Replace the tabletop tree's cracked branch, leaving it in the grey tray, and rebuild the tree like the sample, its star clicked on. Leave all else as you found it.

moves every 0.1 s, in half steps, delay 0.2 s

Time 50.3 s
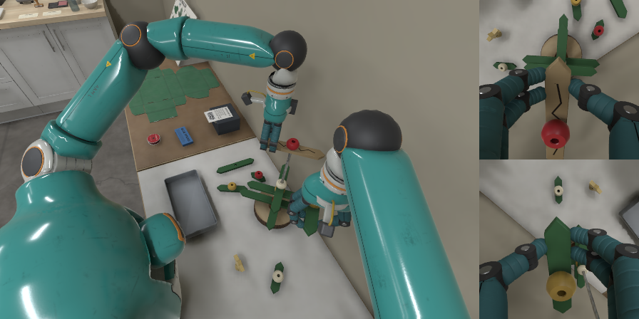C551 R538610303497600501405497530020t500480645i512518646m488518646e535571230 L522612360499600497530503595020t500517645i512480646m488480646e450561377

hold
L500490500
L501482498
L500476497
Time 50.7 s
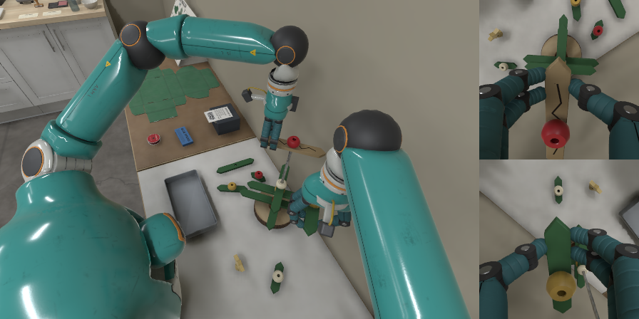C551 R538610303497600501405497530020t500480645i512518646m488518646e535571230 L522611360499600497530503595020t500517645i512480646m488480646e450561376

L498476499
L500478500
L496480499
L482488491500504500500
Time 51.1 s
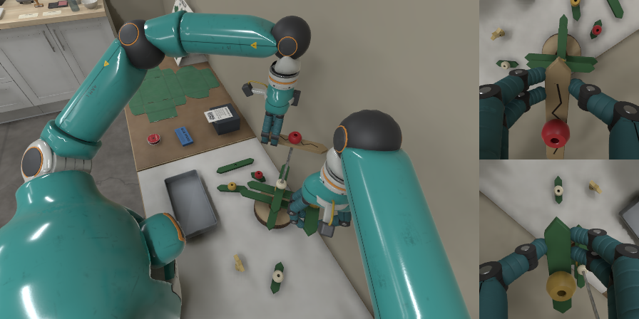C551 R538610303497600501405497530020t500480645i512518646m488518646e535571230 L523606359499600497530503595020t500517645i512480646m488480646e450560375

L464500484500510500500
L441516484500516500500e450482532
L422534489497520500500e434486545
L418552501497522500500e433504556
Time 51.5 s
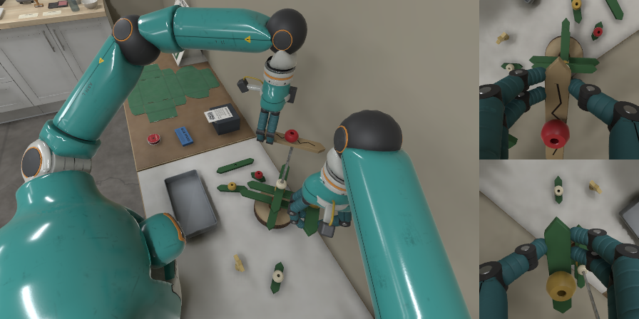C551 R538610303497600501405497530020t500480645i512518646m488518646e535571230 L518604357499600497534503594020t500517645i512480646m488480646e447558376

L422562515497522500500e437516557
L429574523499522502500t500481492i500518493m500517493e442524554
L432580525499524502500e448530550
L435578525497524500500e448528543
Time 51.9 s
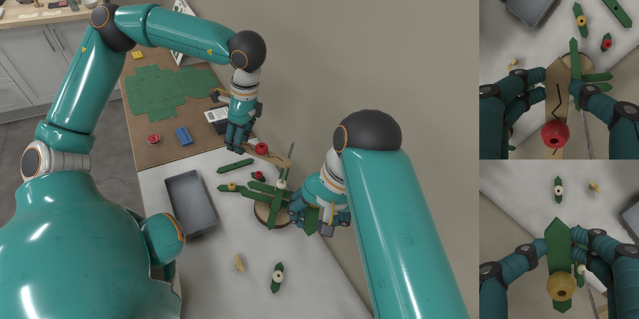C551 R538610303497600501405497530020t500480645i512518646m488518646e535571230 L501615358499600496549504587020t500517645i512480646m488480646e433557388

L436582526499522502500e453532540
L439580526499522502500
L441580527499524502500
L441582530499524502500
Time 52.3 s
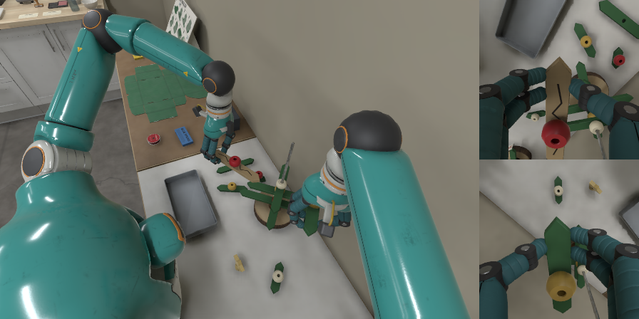C551 R538611303497600501405497530020t500480645i512518646m488518646e535571230 L486633363497600496563505577020t500518645i512480646m488481646e421564398

L441582527497522500500
L442582525498522499500
L443584524500524500500e462532519
L441584523499524502500
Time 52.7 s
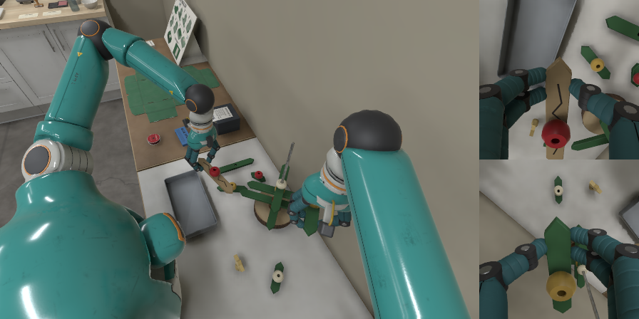C551 R538610303497600501405497530020t500480645i512518646m488517646e535571230 L473651370496600495576506565020t500518645i512481646m488481646e411573405

L440584521499522502500
L441582517500522500500
L446576514500520500500
L465562508500512500500
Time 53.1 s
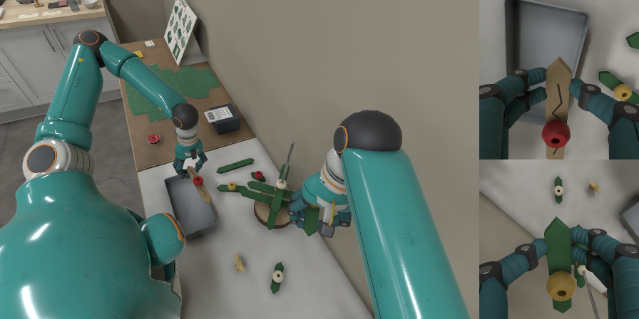C551 R538610303497600501405497530020t500480645i512518646m488517646e535571230 L460670375495600495586507550020t500518645i512481646m488481646e403581409

L485544503500506500500
L494524501
hold
hold
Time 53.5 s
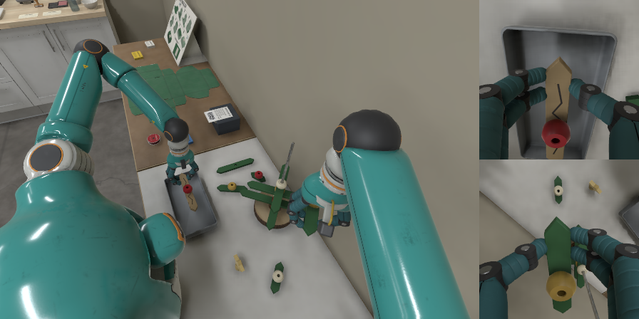C551 R538610303497600501405497530020t500480645i512518646m488517646e535571230 L452684377494600495591507540020t500518645i512481646m488481646e400588411

hold
hold
L506516499e517500501
L510532497500502500500
L507540498
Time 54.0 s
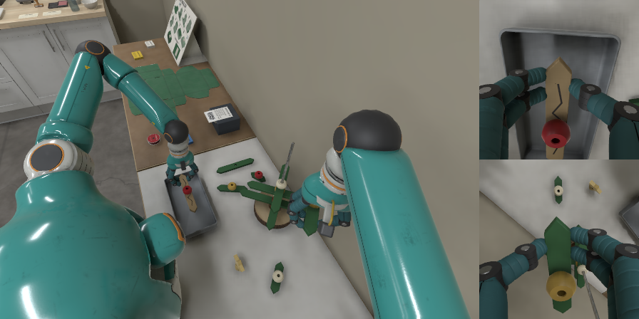C551 R538610303497600501405497530020t500480645i512518646m488517646e535571230 L452685377494600496591507540020t500518645i512481646m488481646e400588412

L503538500
L498528499
L498518499t500485494i500513496m500512496
L500510500t500495498i500504499m500504499
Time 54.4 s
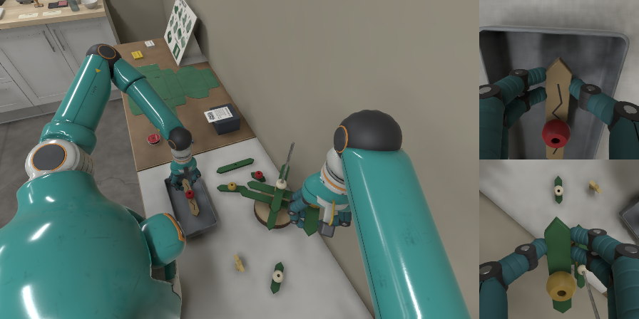C551 R538610303497600501405497530020t500480645i512518646m488517646e535571230 L453693377494600496592507539020t500518645i512481646m488481646e406591412

Lt500501500i500499500m500499500
Lt500502500i500498500m500498500
Lt500504500i500497500m500497500
Lt500505500i500497499m500497499
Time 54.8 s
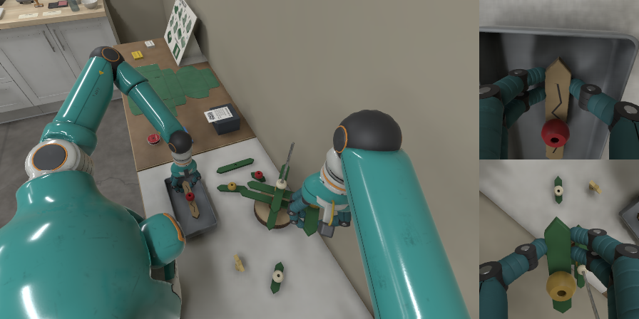C551 R538610303497600501405497530020t500480645i512518646m488517646e535571230 L453695376494600496592507539022t500518645i512479646m488479646e407593413

Lt500511501i500493500m500493500
Lt500513501i500495500m500495500
Lt500513501
Lt500511501i500499500
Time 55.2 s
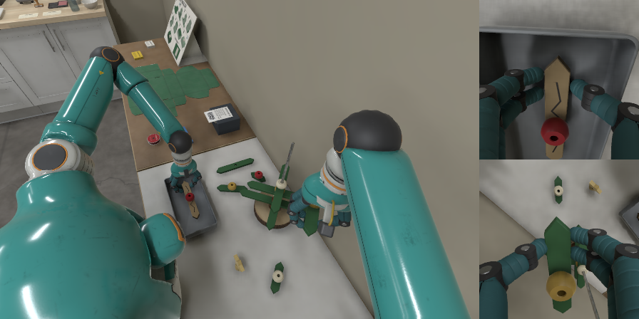C551 R538610303497600501405497530020t500480645i512518646m488517646e535571230 L453695376494600496592507539029t500522644i512475646m488475646e407593413

hold
Lt500510501i500496501m500496501
L502492497500500500500t500510501i500496500
L505480491501498498500
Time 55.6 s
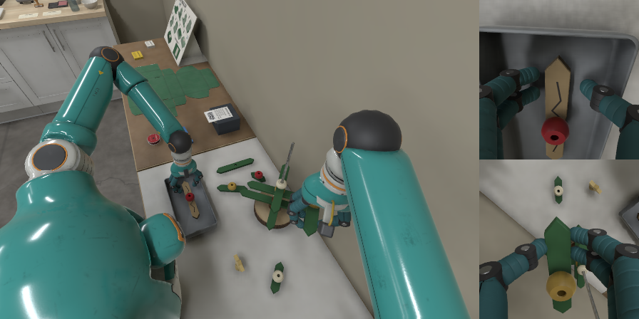C551 R538610303497600501405497530020t500480645i512518646m488517646e535571230 L453695376494600496592507539042t500531645i512472646m488472646e407593413

L512476479502498497500
L517480465504498495500t500498500
L517484465504496495500t500494500
L513488474504496498500t500493500e528490494
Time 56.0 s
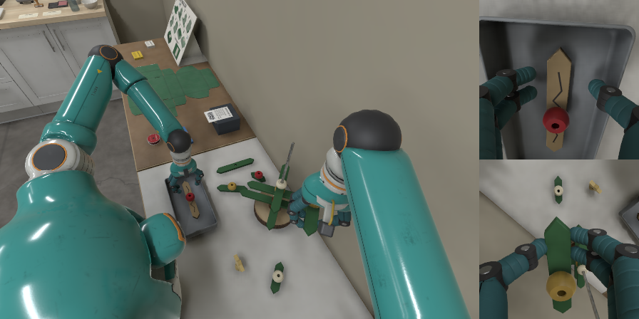C551 R538610303497600501405497530020t500480645i512518646m488517646e535571230 L454692374496600497591505540055t500540646i512468646m488468647e407591412

L508494486
L504498495501500498500
hold
hold
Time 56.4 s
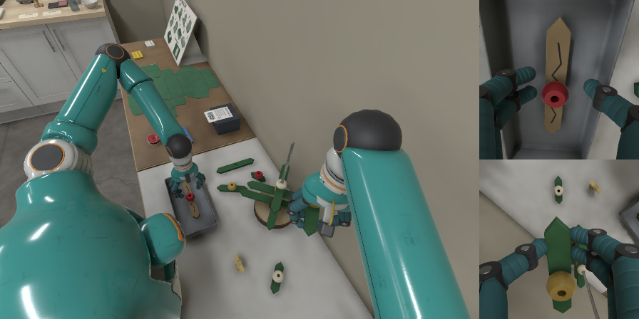C551 R538610303497600501405497530020t500480645i512518646m488517646e535571230 L457689368498600500591502542049t500534646i512468646m488468647e413590411

L503508490
L507514478t500495500i500504501m500505500
L510514477t500488500i500512501m500513500
L508510483t500487500i500512500
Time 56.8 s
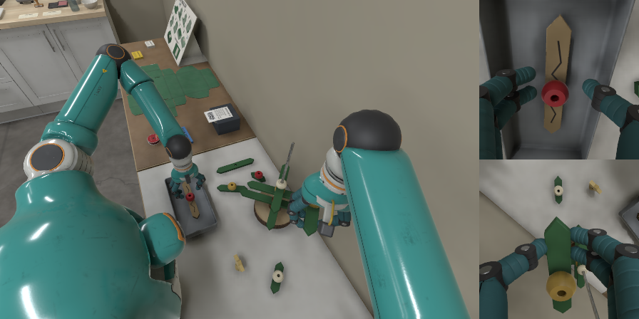C551 R538610303497600501405497530020t500480645i512518646m488517646e535571230 L457690367499600500591501543048t500534646i512468646m488468647e414590411

L502506491t500496499i500503499m500503499
L500502497t500489497i500508498m500508498
Lt500483494i500513496m500513496
Lt500479491i500517494m500518494
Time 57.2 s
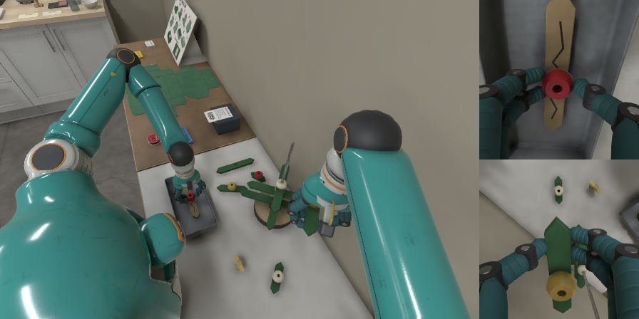C551 R538610303497600501405497530020t500480645i512518646m488517646e535571230 L459692364499600500591501542028t500523646i512478647m488479647e419592411

Lt500480492i500517494
Lt500481492i500515495
Lt500483493
Li500513496
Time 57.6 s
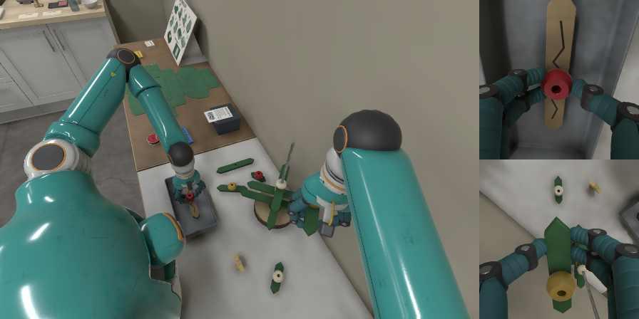C551 R538610303497600501405497530020t500480645i512518646m488517646e535571230 L459692364499600500591501542023t500520644i512480646m488480646e419592411

Lt500484494i500511497m500515495
Li500510497
Lt500485494i500508497m500514495
L500498500t500486495
L500488500
L500478500t500487496i500507498m500513496
L500476500
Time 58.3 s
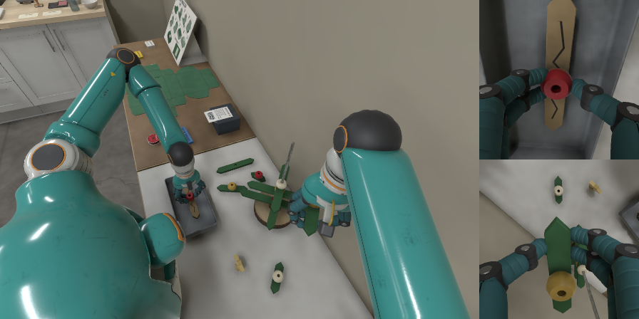C551 R538610303497600501405497530020t500480645i512518646m488517646e535571230 L459692364499600500591501542022t500520645i512482646m488480646e419592411

L498478499
L500486500t500490496i500505498m500511496
Lt500493497i500503499m500509497
Lt500493498m500508498
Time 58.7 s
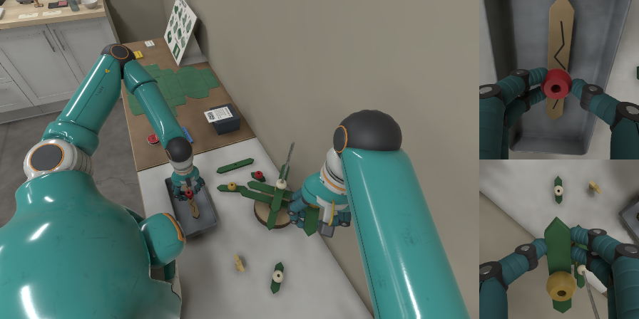C551 R538610303497600501405497530020t500480645i512518646m488517646e535571230 L459687363499600500591501542022t500520645i512482646m488480646e417589410

hold
L502500501t500491497i500505499m500509497
L508494509500490500500i500505499
L518488519500480500500e494488498
